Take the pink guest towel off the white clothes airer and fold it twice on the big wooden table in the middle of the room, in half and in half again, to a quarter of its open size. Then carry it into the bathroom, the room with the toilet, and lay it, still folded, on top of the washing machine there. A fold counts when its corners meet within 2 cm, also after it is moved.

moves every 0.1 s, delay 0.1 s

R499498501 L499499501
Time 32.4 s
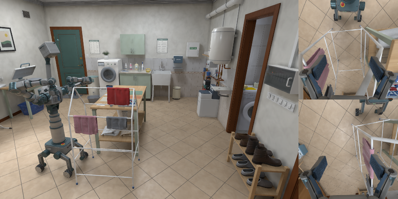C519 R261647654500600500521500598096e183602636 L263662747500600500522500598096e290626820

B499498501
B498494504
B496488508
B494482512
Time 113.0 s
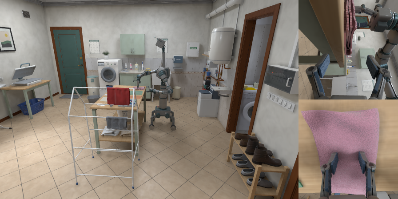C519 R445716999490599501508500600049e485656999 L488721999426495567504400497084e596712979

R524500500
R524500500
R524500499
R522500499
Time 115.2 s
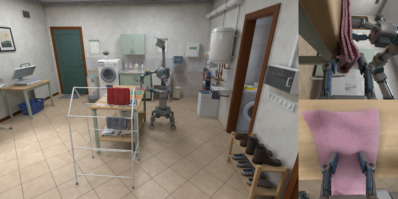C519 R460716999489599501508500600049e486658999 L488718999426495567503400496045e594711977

L501499501500500500460
L501498501500500500490
L501498501500500500490
L501499501500500501490
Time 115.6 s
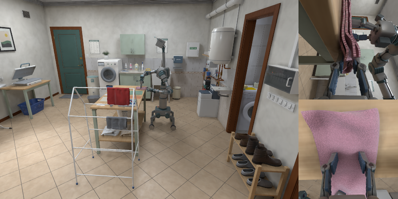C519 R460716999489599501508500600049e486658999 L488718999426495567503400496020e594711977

L501499501499500501490
L501499500499500500490
L501498500500500500490
L501498501500500500490
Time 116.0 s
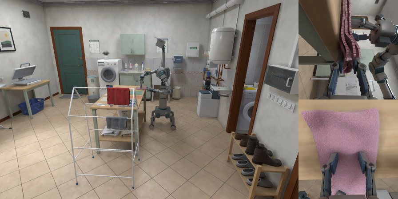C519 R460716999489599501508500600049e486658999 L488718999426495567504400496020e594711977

hold
hold
hold
hold
L501498501500500500513
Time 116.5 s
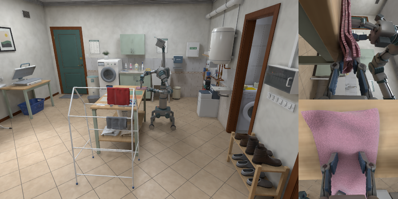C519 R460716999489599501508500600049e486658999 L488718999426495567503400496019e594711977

L501497501500500500526
L501495500
L501494500500500501515
L501494501
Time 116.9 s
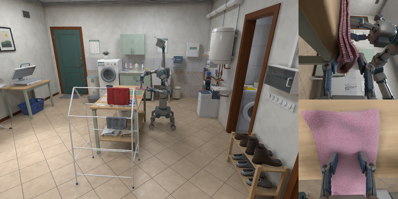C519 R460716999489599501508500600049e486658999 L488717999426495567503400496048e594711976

L501494501
L501495501
L501496501
hold
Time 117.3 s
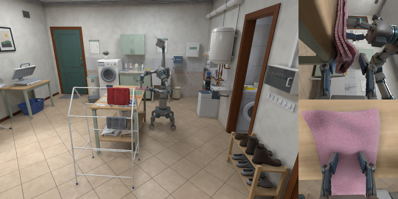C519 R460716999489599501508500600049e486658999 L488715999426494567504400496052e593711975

hold
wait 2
L502498500
L504498500
L507498500
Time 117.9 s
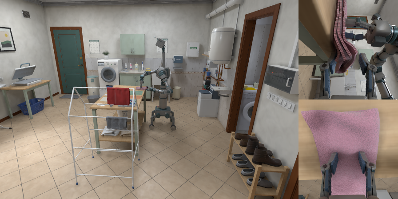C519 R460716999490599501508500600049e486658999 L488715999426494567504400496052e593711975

L509498501
L508498501
L506498501
hold
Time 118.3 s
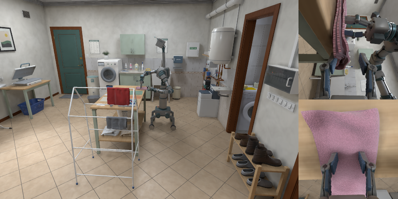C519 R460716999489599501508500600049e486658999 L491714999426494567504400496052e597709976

hold
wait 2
L500498500
L499497500
L498497501
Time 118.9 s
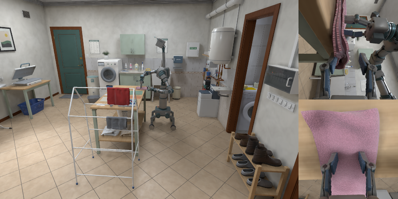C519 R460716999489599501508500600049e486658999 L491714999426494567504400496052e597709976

L496496502
L494497501
L494498501
L496499501
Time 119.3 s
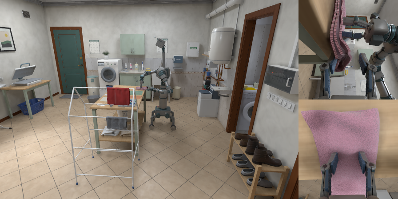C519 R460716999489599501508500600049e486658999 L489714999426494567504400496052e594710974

L498499501
hold
hold
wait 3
L502499501
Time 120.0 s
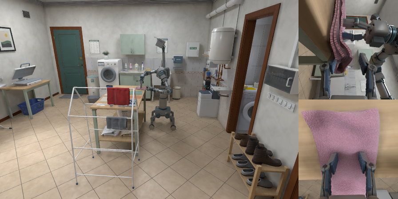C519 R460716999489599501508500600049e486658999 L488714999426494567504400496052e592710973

L503499501500500500491
L505500500
L506502500500500500485
L504503500
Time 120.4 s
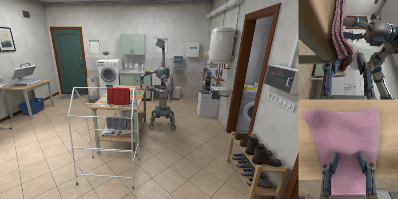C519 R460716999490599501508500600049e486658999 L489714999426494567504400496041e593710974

L502504501499500500490
L501504501
L501503501500500500490
L501503501500500500494
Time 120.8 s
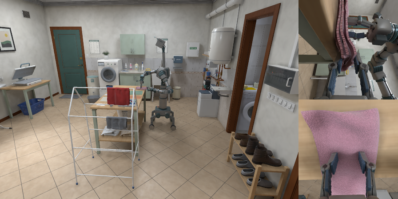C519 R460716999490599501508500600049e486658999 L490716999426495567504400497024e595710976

L501503500
L501502500
L501501501
hold
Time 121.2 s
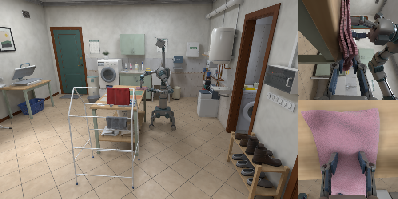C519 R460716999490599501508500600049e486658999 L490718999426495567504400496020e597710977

hold
L500498500500500500490
L500498500500500500490
L501499501500500500490
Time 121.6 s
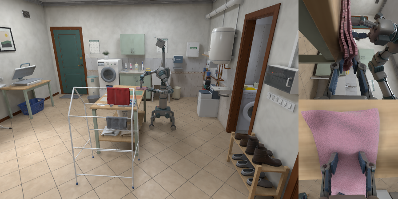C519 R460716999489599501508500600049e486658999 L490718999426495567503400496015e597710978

L501499501500500500494
L501499501500500500494
L501498501500500500495
L501498501500500500495
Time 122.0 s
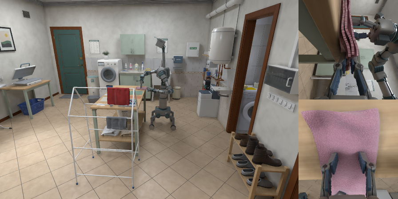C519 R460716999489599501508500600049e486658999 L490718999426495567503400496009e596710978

L501499501500500500495
hold
hold
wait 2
R502493503
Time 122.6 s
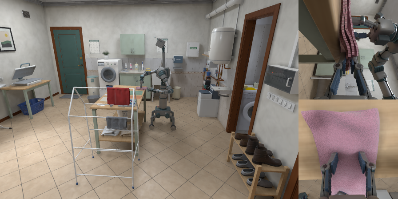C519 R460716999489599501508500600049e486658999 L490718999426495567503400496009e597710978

R503485507
R503473514 L501497500
R502464522 L501495501
R503466529 L501491501
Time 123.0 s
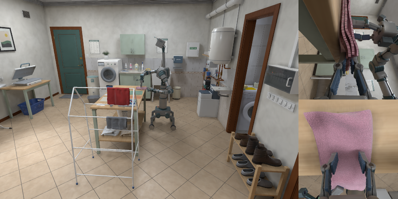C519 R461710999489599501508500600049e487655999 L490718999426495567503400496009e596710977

R503471535 L501487501
R503474538 L501485501
R503477539499500500495 L499483502
R501479537495500501500 L492481503500500499500
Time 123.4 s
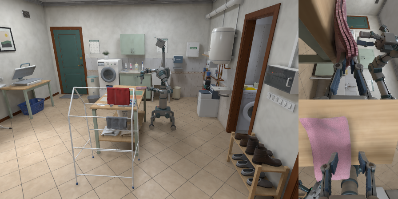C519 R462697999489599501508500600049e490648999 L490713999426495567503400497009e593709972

R499481534490501502490 L484481505500500498500
R496485530484501504500 L475480507500500496500
R493487527479501505495 L469479508500500495500
R493487527477501505500 L466479508499500494500
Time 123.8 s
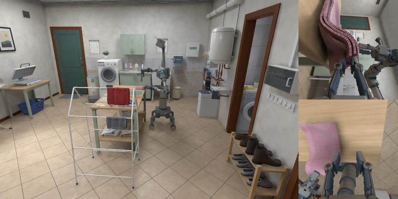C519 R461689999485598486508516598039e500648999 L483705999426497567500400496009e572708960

R493487526476501506495 L465478509499500494500
R493487526476501507500 L466478509499500494500
R493487525477501507497 L467478508500500494500
R494489519482501510500 L470476506499500495500
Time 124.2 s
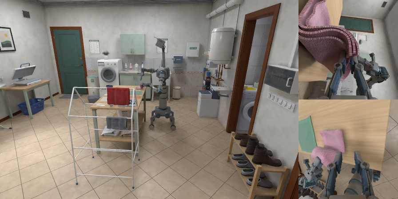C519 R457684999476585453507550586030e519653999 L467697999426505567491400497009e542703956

R495493511489501514497 L475476505499499494500
R497498501496500518500 L482476502498498494500
R498501494502499522497 L488476500498498494500
R499502491505500524500 L491475499498499493500
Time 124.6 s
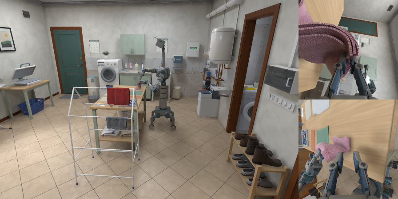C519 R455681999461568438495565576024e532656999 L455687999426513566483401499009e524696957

R500503490506500524497e506506501 L491476498497499493500
R500503490506500524500e505509500 L490475498497498494500
R499502490506500524497 L490476499497498494500
R499502490506500524500 L491476500497498493500
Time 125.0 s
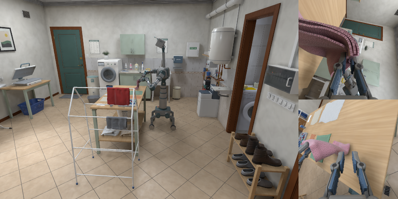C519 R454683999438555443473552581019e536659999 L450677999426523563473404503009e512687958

R500501491505500523497 L491477500497498493500
R500501492504500520500 L492480499498498495500
R500500493504500516500e507530491 L494483499498499496500
R500499492503499514500e513546484 L496485499498499497500
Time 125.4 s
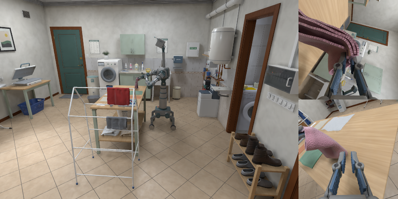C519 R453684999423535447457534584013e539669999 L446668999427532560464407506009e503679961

R501500492503499515500e524568471 L495485499499499496500
R500501494504501517500e533578457 L494483499498499495500
R499502494504502519503e536574447 L493481499498499495500
R498502494505503520500e536566438 L493480499498498495500
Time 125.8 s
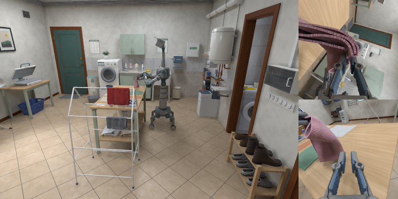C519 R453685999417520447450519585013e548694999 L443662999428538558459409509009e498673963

R496501494505506519495e533557430 L494482499498498495500
R493499496503511513500e528550415 L496487499
R491499498501515506500e523542395 L499493500499500499500
R491499499501515502500e518527391 L500497499
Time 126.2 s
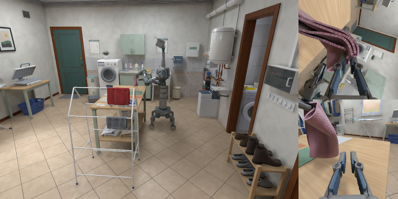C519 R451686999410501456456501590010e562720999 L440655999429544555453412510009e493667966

R493499499500511501500e511511409
R496498499500507500500e505502438
R499498500500504500500e500499470
hold
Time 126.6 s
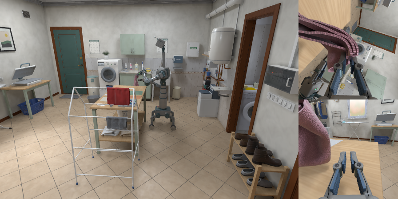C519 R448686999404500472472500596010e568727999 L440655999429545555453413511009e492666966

hold
hold
hold
R501498499
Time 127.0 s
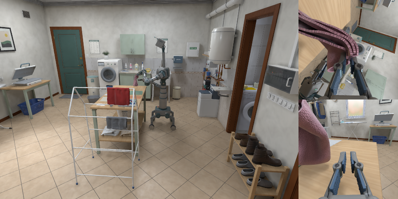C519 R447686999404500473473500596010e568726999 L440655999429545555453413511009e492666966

hold
hold
R501499500
hold
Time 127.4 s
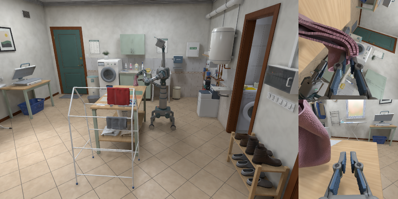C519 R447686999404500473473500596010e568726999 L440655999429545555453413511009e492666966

hold
hold
hold
hold
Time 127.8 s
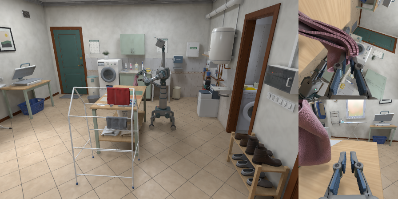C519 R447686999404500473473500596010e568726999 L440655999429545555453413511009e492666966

hold
hold
hold
hold
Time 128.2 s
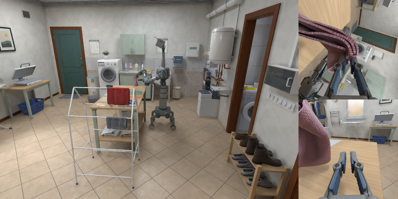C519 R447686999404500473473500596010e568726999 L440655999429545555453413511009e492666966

hold
hold
hold
hold
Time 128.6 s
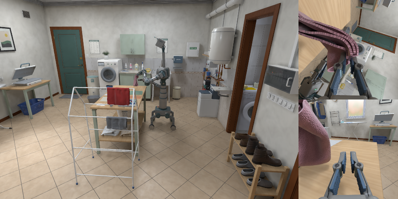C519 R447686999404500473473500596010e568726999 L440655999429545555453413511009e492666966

hold
hold
hold
Le500506503
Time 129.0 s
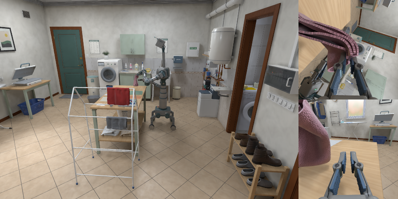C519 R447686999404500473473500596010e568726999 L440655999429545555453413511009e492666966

Le500521513
Le501534523
Le502539530
Le504539534
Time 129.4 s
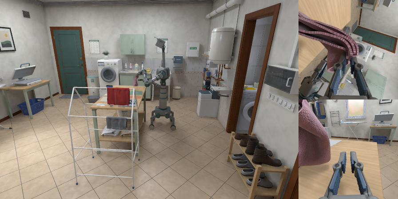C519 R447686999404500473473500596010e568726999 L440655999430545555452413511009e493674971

Le505537538
Le506535542
Le507532545
L501499501e509528547
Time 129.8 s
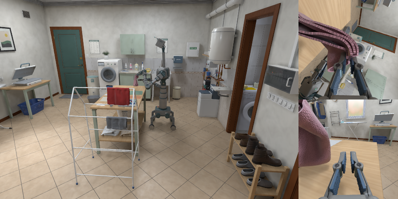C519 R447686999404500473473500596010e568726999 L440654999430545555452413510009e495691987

Le510524549
Le509517544
hold
hold
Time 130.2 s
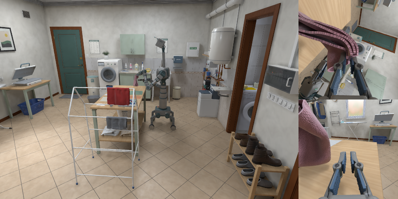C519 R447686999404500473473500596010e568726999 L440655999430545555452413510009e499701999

hold
hold
hold
hold
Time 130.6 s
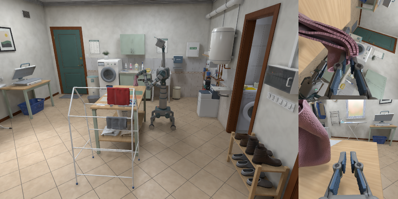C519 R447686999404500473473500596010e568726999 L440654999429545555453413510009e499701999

L501499500
hold
hold
hold
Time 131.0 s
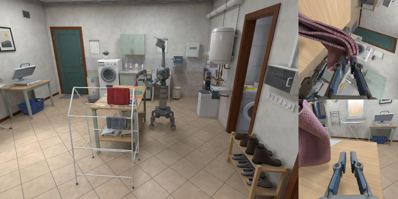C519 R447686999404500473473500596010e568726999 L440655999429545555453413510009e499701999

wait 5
Le501501506
Le503504514
Le503504515
hold
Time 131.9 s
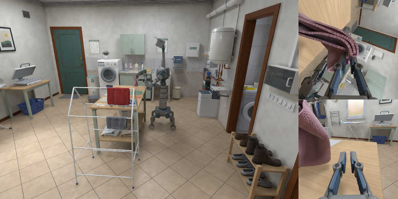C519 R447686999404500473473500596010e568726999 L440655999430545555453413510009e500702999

hold
hold
hold
hold
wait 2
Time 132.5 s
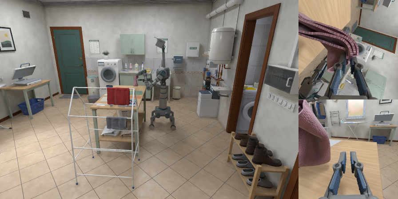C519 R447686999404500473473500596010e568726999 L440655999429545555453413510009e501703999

hold
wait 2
B500500501
B498502506
B496506513
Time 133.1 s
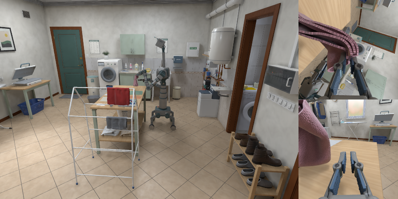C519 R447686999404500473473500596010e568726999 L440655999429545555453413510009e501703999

B493510521
B491514529
B489518537
B486521544
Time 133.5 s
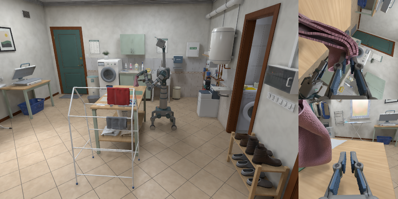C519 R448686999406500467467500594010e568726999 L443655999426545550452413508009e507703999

B484523550
B482525556
B480528562
B479530567
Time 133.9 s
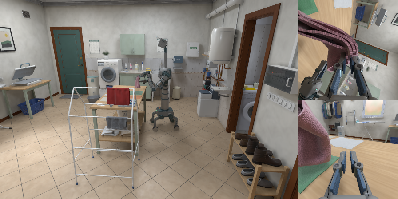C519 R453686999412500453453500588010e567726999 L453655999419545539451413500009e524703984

B477532571
B475534575
B475535577
B474535580
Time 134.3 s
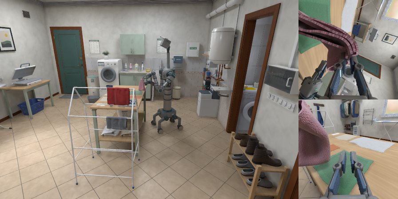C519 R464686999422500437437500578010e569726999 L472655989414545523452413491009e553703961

B473536580
B473537582
B474536581
B474536580
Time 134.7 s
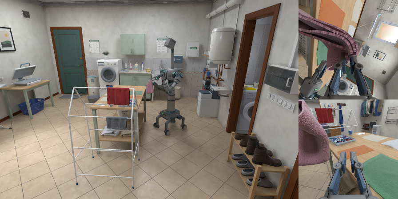C519 R494686980442500418418500558010e576726999 L511655946411545499456413478009e591703943

L500498502500499500500 B474535578
B475534576
B476533573
B478531569
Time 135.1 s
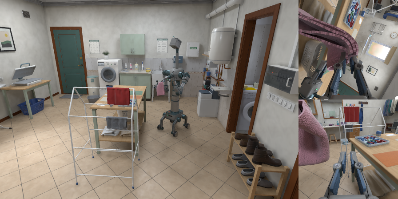C519 R529686947463500407407500537010e586726999 L554655919414545477463413468009e632703936

B479529564
B481527559
B483524552
B486521546
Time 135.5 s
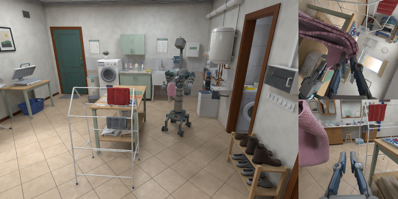C519 R563686927483500402402500517010e598726999 L593655905420545460470413461009e666702937

B488518539
B490514531
B492511524
B495508517
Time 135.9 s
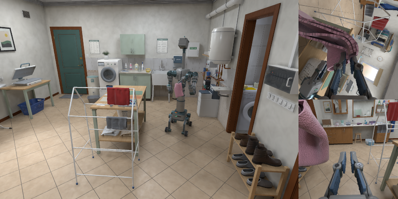C519 R586686919495500400400500505010e605726999 L618655900426545450475413458009e687702941

B498504509
B500501504
B503500505
B507500511
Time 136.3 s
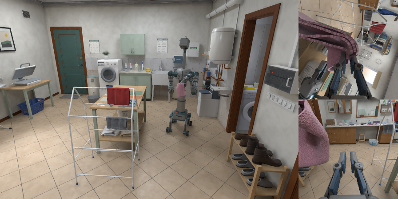C519 R592686917498500400400500502010e607726999 L625655899428545448477413457009e692702942

B510500517
B513500523
B517500529
B520501534
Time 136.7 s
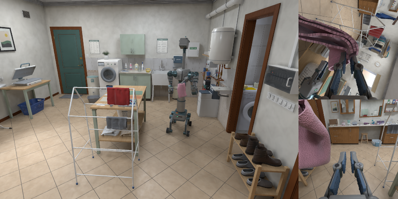C519 R596686910504500400400500496010e606726999 L630654894430545444479413456009e695702940

B523501539
B526501545
B528501550
B531501554
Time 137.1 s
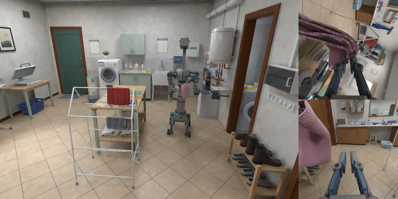C519 R607686894516500401401500484010e603726999 L643654882438545436484413454009e703702936

R501498501 B534501559
B536502563
B538502566
B541502571
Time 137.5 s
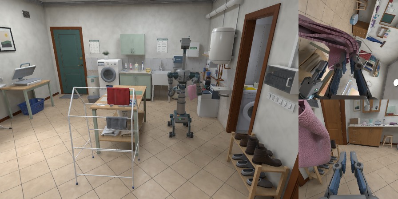C519 R628686872533500406406500467010e602726992 L665655867450545426492413452009e714702931

B542503574
B543503576
B545503578
B546503580
